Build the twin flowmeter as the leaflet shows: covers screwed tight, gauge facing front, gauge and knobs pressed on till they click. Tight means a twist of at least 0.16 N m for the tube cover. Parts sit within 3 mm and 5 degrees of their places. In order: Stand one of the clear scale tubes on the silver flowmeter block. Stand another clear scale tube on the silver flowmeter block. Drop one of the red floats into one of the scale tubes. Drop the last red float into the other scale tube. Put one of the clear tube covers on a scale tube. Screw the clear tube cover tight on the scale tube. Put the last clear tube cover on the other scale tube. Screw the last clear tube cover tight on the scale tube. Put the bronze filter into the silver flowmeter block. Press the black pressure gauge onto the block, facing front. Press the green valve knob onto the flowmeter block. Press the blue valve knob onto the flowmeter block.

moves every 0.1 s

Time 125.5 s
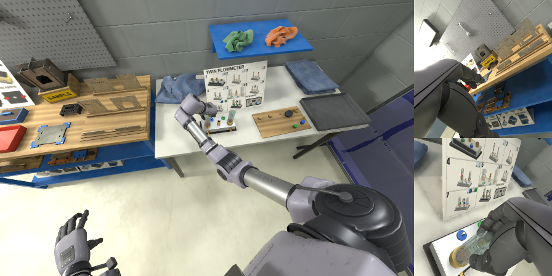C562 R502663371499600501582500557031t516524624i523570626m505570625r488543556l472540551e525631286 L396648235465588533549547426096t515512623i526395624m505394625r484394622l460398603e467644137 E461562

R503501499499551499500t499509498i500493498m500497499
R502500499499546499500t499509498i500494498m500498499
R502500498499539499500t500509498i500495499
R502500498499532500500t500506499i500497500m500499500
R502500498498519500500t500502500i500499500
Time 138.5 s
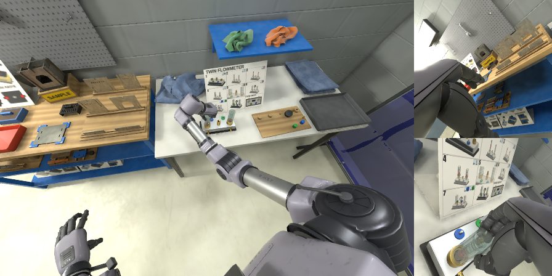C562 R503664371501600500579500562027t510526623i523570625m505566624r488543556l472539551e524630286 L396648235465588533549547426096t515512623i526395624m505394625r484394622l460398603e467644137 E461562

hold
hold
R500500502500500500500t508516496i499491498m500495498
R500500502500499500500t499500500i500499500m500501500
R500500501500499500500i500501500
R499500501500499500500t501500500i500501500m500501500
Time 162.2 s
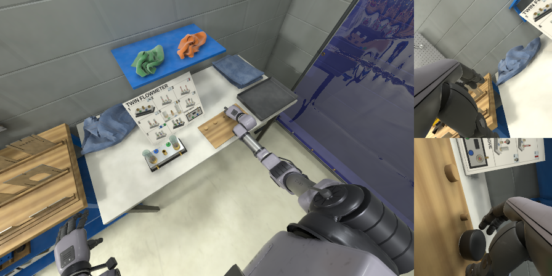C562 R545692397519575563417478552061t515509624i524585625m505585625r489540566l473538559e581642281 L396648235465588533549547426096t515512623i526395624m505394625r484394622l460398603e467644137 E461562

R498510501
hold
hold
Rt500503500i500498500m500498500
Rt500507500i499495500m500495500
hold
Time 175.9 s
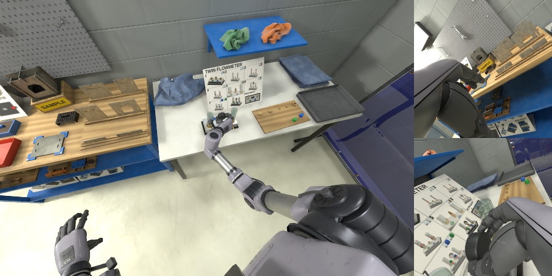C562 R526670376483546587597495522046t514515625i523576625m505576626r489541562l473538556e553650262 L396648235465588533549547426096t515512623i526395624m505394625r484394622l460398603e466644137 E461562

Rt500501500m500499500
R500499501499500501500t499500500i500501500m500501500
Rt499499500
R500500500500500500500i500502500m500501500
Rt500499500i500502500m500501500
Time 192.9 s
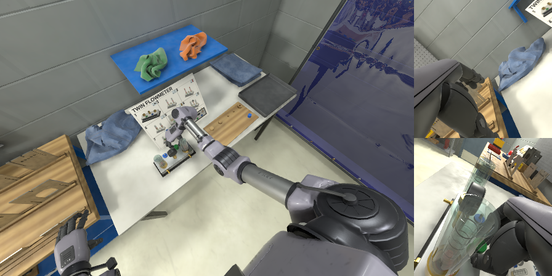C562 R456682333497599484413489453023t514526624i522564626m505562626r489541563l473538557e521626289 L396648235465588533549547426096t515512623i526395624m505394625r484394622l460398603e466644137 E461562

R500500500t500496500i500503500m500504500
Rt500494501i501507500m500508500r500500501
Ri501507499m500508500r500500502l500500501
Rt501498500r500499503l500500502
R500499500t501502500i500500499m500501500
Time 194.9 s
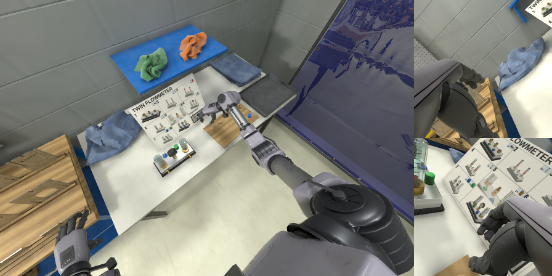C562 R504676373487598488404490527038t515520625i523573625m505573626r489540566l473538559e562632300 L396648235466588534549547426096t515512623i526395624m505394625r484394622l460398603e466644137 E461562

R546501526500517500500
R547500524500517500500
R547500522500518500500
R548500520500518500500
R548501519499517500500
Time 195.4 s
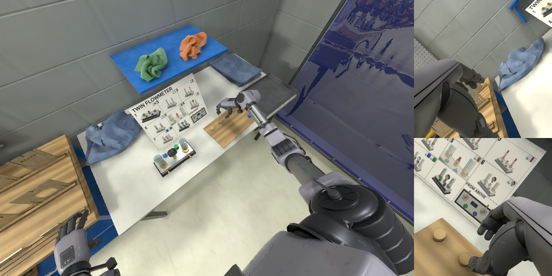C562 R530676385484598492418491557038t515520625i523573625m505573626r489540566l473538559e582629300 L396648235466588534549547426096t515512623i526395624m505394625r484394622l460398603e466644137 E461562

R549501518499518500500
R548501516500518500500
R550501513500518500500
R550502513500517500500
R548504512500517500500
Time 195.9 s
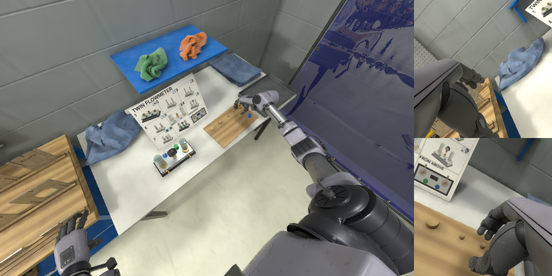C562 R557677394481598497442491581038t515520625i523573625m505573626r489540566l473538559e599623298 L396648235466588534549547426096t515512623i526395624m505394625r484394622l460398603e466644137 E461562

R546507511500518500500
R545511511500517500500
R542515511500516500500
R529520508500513500500
R513521503500508500500
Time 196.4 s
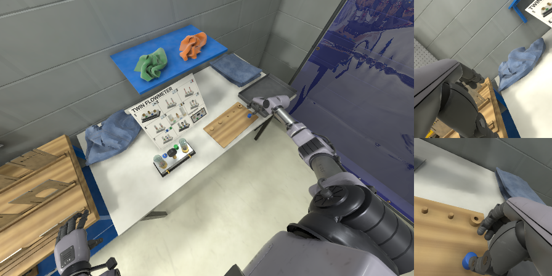C562 R578685399480598502467492594038t515520625i523573625m505573626r489540566l473538559e605620297 L396648235465588533549547426096t515512623i526395624m505394625r484394622l460398603e466644137 E461562

R503514500500504500500
R501505500
hold
hold
R499508497500501499500
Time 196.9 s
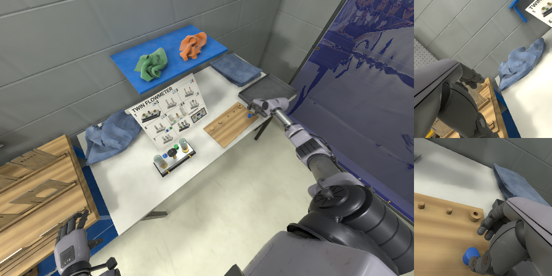C562 R578687399481598502469492595038t515520625i523573625m505573626r489540566l473538559e603622297 L396648235465588533549547426096t515512623i526395624m505394625r484394622l460398603e466644137 E461562

R499516494t500503500i500499500m500498500
R499519495t500506500i500496500m500494500
R499517498
R499510500t500505500i500496500m500494500
Rt500505500i500496500m500494500
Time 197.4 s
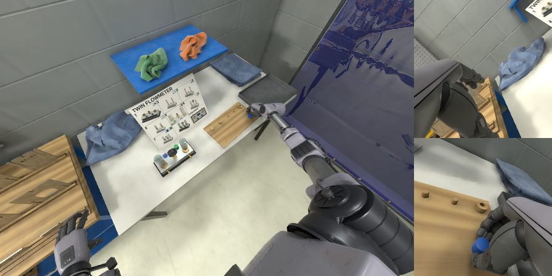C562 R578695397481598502470492595025t515527625i522568625m505566626r489540566l473538559e599625296 L396648235465588533549547426096t515512623i526395624m505394625r484394622l460398603e467644137 E461562

Rt500505500i500496500m500494500
Rt500505500i500496500m500494500
Rt500499499i500496500m500499499
Rt500499499i500496500
Ri500496500
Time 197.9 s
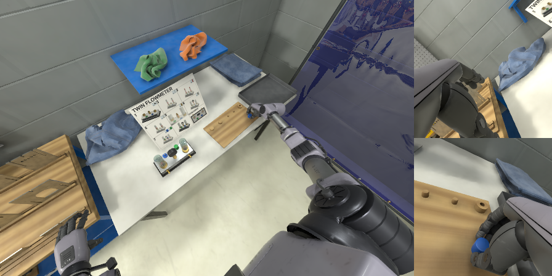C562 R578695397481598502469492595021t515527624i522562625m505563625r489540566l473538559e599625296 L396648235465588533549547426096t515512623i526395624m505394625r484394622l460398603e466644137 E461562

Ri500495500
R500499500t500506499i500499499m500497499
R500492500t501510498i500498499m500496499r500500497l500500498
R499484500500498500500i500499499
R491478497500494500500t501509498i500497499m500496498r500500497l500500497
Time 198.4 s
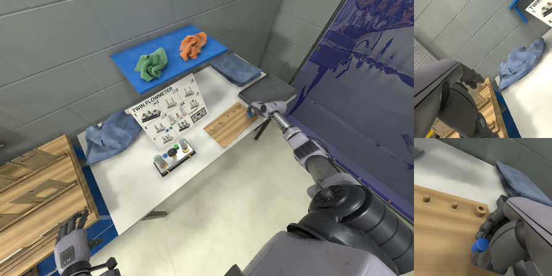C562 R577690397481598502467492594019t515529624i522562625m505563625r489540563l473538558e602624296 L396648235465588533549547426096t515512623i526395624m505394625r484394622l460398603e466644137 E461562

R481475492500491500500t501510498i500495499m500494498r500500497
R469479486500488500500t501511497i500494498m500493497l500500498
R461484482499486500500t501513496m500493497r500500497l500500498
R457487481499485500500t501515496i500494498m500492497r500501497l500500498
R457489481500485501500t501516495l500501498
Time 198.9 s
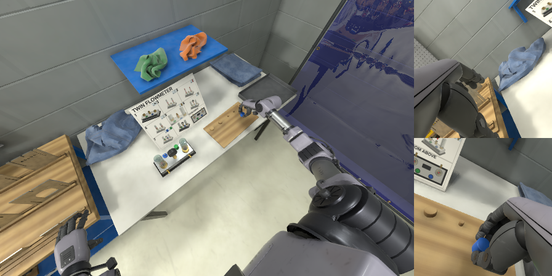C562 R558680388482598497445492583017t515529624i522561625m505562625r489540559l473538554e605623293 L396648235465588533549547426096t515512623i526395624m505394625r484394622l460398603e467644137 E461562

R456491480500486501500r500501498l500501498
R456493480499486500500r500501498l500501498
R455494480499485500500t501512497l500501498
R455493481500485501500t501510497i500496498m500493497r500501499
R456494481500486500500t501509498i500496499r500501499l500501499
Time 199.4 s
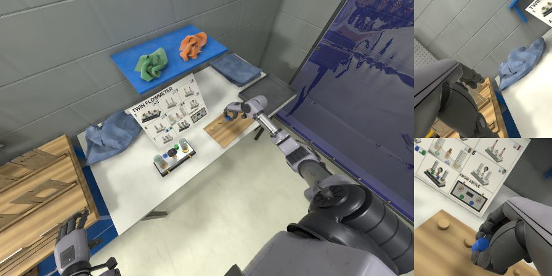C562 R534677377483598493425492566017t515529624i522561624m505562625r488542556l472539551e596630292 L396648235465588533549547426096t515512623i526395624m505394625r484394622l460398603e467644138 E461562

R460495481499487500500r500501499l500501499
R466495484499488501500t501510497
R475496488500491500500
R487498493m500494498
hold
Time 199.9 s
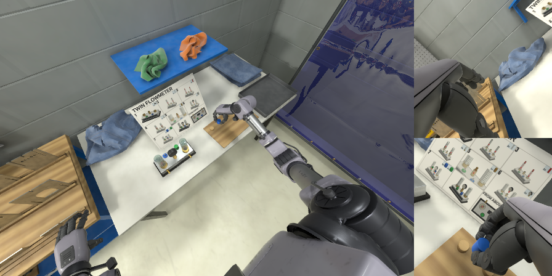C562 R520675371485598490416492553018t515529624i522561625m505562625r488543556l472540551e585635292 L396648235465588533549547426096t515512623i526395624m505394625r484394622l460398603e467644138 E461562

hold
Rt500510498
B499500501
B498501510
B494501525
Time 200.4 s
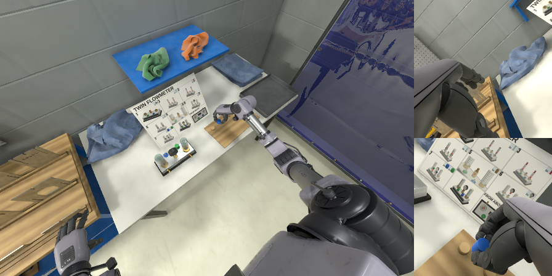C562 R521675371485598490416493553018t515529624i522561625m505562625r488543556l472540551e586635291 L396648235465588533549547426096t515512623i526395624m505394625r484394622l460398603e466644138 E461562

B490502542
B487502555
B486503563
B485503564
B486502562
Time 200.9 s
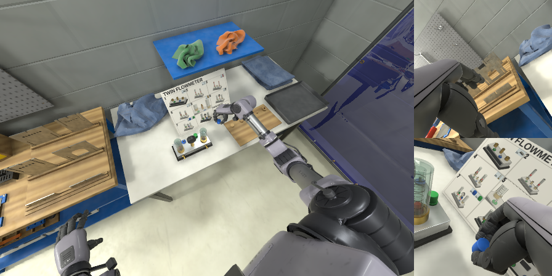C562 R520675371485598490416493553018t515529624i522561625m505562625r488543556l472540551e587635291 L396648235466588534548547426096t515512623i526395624m505394625r484394622l460398603e464644139 E461562

B487502554
B490502541
B494501525
hold
hold
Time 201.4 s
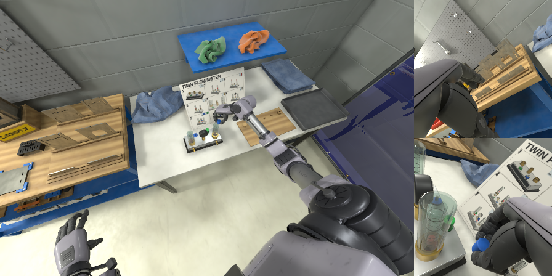C562 R520675371485598490416493554018t515529624i522561625m505562625r488543556l472540551e585635292 L396648235465588534548547426096t515512623i526395624m505394625r484394622l460398603e466644137 E461562

hold
hold
hold
hold
R491499503500496500500
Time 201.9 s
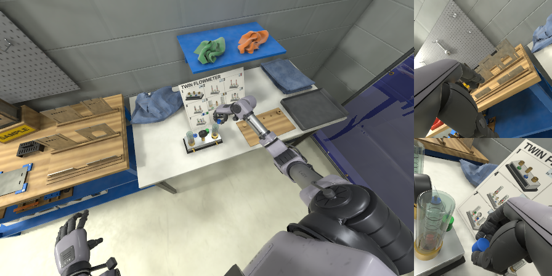C562 R520675371485598490415493553018t515529624i522561625m505562625r488543556l472540551e585635292 L396648235465588533549547426096t515512623i526395624m505394625r484394622l460398603e466644137 E461562

R480499504501492500500
R469498505501488500500t501511497m500493497
R463498504501485499500i500497499
R459497502502484499500i500496499
R458497497502483500500t502513497m500492497
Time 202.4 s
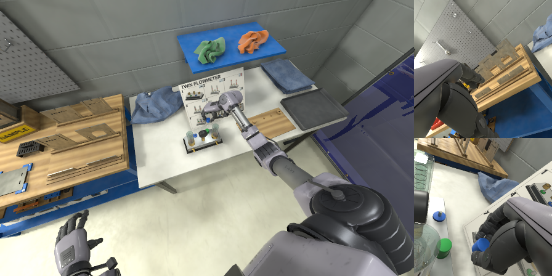C562 R501674373488599489405492529017t515529624i522561625m505562625r488543556l472540551e564633298 L396648235465588533549547426096t515512623i526395624m505394625r484394622l460398603e467644138 E461562

R461497489502483500500t502515495i500495498m500491496
R467497482502484500500i500494498
R474498474501484500500t501512497i500495499m500492497
R480500467501484500500t500509497i500497499m500493497
R484502466501485500500t500510497i500496499
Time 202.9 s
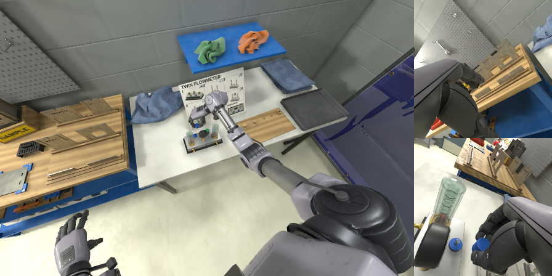C562 R486673359492599489400491498017t516529624i522561625m505562625r488543556l472540551e550633297 L396648235465588533549547426096t515512623i526395624m505394625r484394622l460398603e467644137 E461562

R487505470501486501500i500497499
R491510482500491501500t501512497i500496499
R497515493500495500500t500510498i500497499
R499510498
R500503500
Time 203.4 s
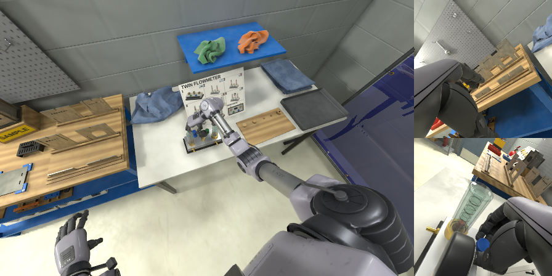C562 R483678353492599489401491486017t515529624i522561625m505562625r488543556l472540551e546635293 L396648235465588533549547426096t515512623i526395624m505394625r484394622l460398603e466644137 E461562

Rt501511497
hold
hold
hold
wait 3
R501500500500500499500
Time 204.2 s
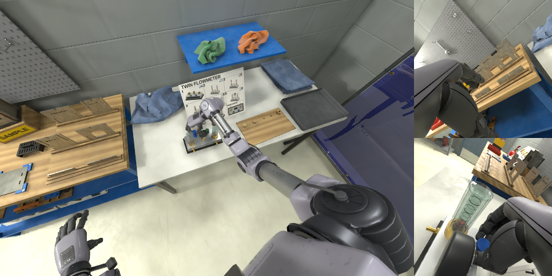C562 R483678353492599489401491486017t515529624i522561625m505562625r488543556l472540551e546635293 L396648235465588533549547426096t515512623i526395624m505394625r484394622l460398603e466644137 E461562

R502501499500500498500
R501502499
R500503499500500499500
R500504500
R500505500
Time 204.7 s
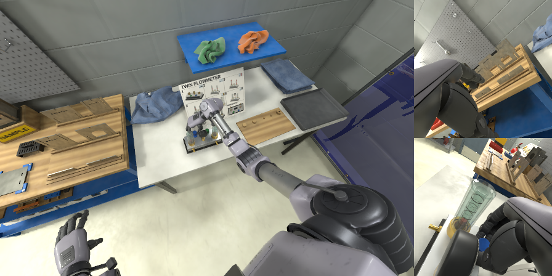C562 R484679352495599489401493486017t515529624i522561625m505562625r488543556l472540551e546635293 L396648235465588533549547426096t515512623i526395624m505394625r484394622l460398603e466644137 E461562

R501506500
R501506500
hold
Rt500511497
Rt500510497
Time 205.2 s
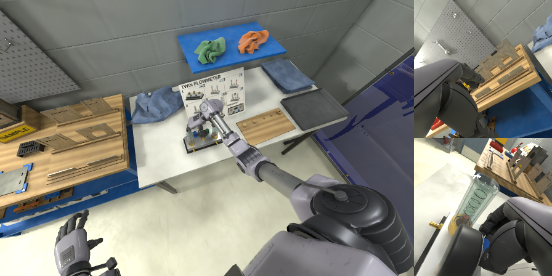C562 R484681352495599489401493486017t515530624i522561625m505562625r488543556l472540551e546635293 L396648235465588533549547426096t515512623i526395624m505394625r484394622l460398603e466644137 E461562

hold
R501501500
R501503500
R501504500
R501505500i500496499
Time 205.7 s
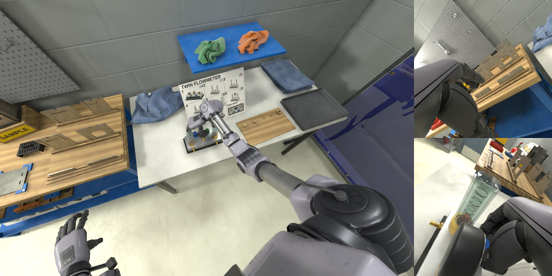C562 R484682352494599488401493486017t515530624i522561625m505563625r488543556l472540551e546635293 L396648235465588533549547426096t515512623i526395624m505394625r484394622l460398603e467644137 E461562

R501505500t501512497i500495499m500491497
R501505500t501514496i500494498m500490496
R501505500
R501505500
hold
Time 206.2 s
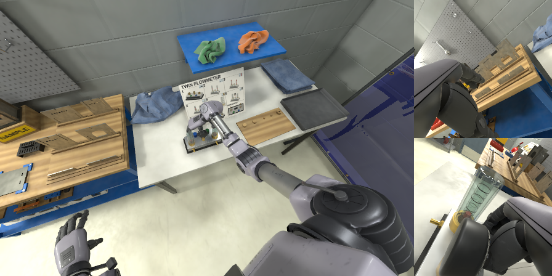C562 R484684352494599489401493486016t516530624i522561625m505563625r488543556l472540551e546635293 L396648235465588533549547426096t515512623i526395624m505394625r484394622l460398603e467644137 E461562

R502504499
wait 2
Rt499509497i500497499m500493497
R502503499t499506499i500498500m500494498
R502502499t499504499i500499500m500495498
Rt499502500i500499500m500496499r500500501l500500501
R501501500t499501500i501500500r500499502l500499502
R501500500m500497499r500499503l500499503
Rt499501500r500499504l500499503
R502500500m500497500l500499503
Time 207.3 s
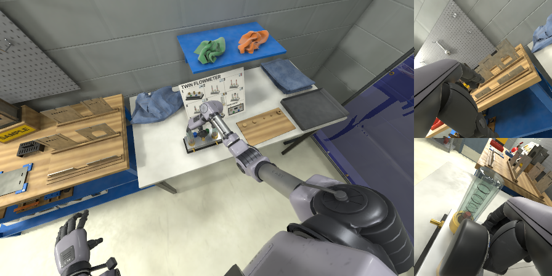C562 R484684352494599489401493486019t515529624i522562625m505564625r488542559l473539554e546635293 L396648235465588533549547426096t515512623i526395624m505394625r484394622l460398603e466644137 E461562

R501499500t500501500m500497500r500499503
R501498499t501500500m500497499r500499502l500499502
R501498500m500497499r500499502
R501498500r500500502
Rm500497499l500500501
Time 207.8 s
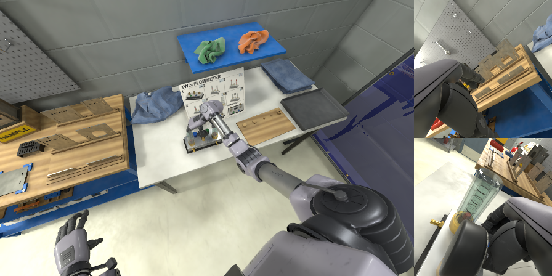C562 R484683352495599489401493486020t515529624i522563625m505565626r489540562l473538556e546635293 L396648235465588533549547426096t515512623i526395624m505394625r484394622l460398603e467644137 E461562

hold
Rm500497499l500500501
R500499500
Rr500500501
Rt500498500i500502500m500500499l500500501
R501498500500501500500t500496500i501506500m500504499r500499502l500500502
Rt500494500i501508500m500506499r500499502
R501499500500499500500m500506500
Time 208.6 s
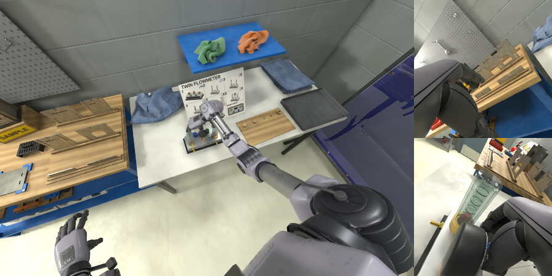C562 R484682352495599489401493487028t515525624i522568625m505568625r489540565l473538559e546635292 L396648235465588533549547426096t515512623i526395624m505394625r484394622l460398603e466644137 E461562

Rr500500501
Rm500501500
hold
hold
R500492500
R500482500
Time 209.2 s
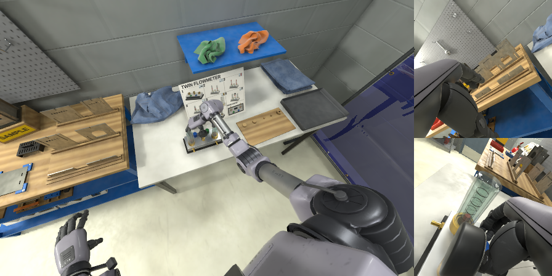C562 R484681352495599489401493485034t515523624i523571625m505571625r489540566l473538559e546635293 L396648235465588533549547426096t515512623i526395624m505394625r484394622l460398603e466644137 E461562

R498474501
R497467503
R497460504499500501500
R498455503
R500453501
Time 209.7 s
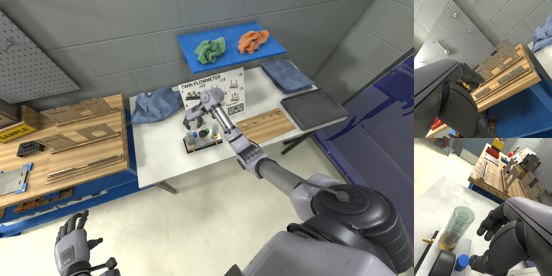C562 R483661354494599488401492486034t515523624i523571625m505571625r489540566l473538559e546632296 L396648235465588533549547426096t515512623i526395624m505394625r484394622l460398603e466644137 E461562

R502455499
R503462498500500499500
R502473498
R501486498
R500496499500500500500
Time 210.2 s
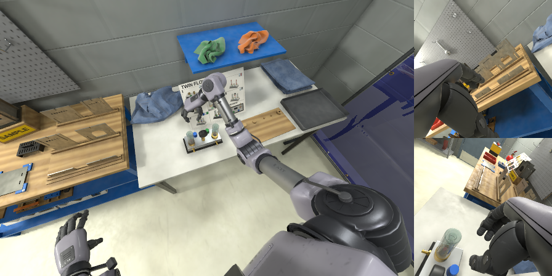C562 R484644353495599489401493486034t515523624i523571625m505571625r489540566l473538559e546629300 L396648235465588533549547426096t515512623i526395624m505394625r484394622l460398603e466644137 E461562

hold
hold
hold
hold
hold
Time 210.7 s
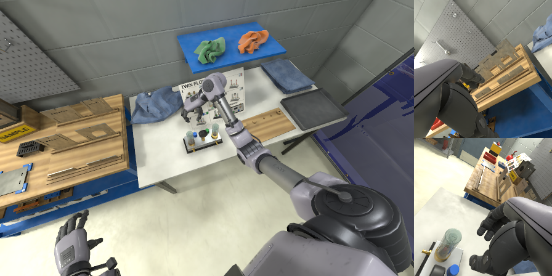C562 R484644353495599489401493486034t515523624i523571625m505571625r489540566l473538559e546629300 L396648235465588533549547426096t515512623i526395624m505394625r484394622l460398603e466644137 E461562

hold
hold
hold
hold
hold
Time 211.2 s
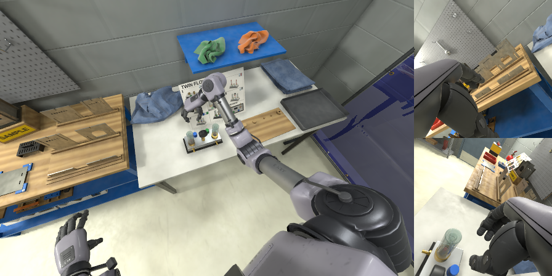C562 R484644353495599489401493486034t515523624i523571625m505571625r489540566l473538559e546629300 L396648235465588533549547426096t515512623i526395624m505394625r484394622l460398603e466644137 E461562

done
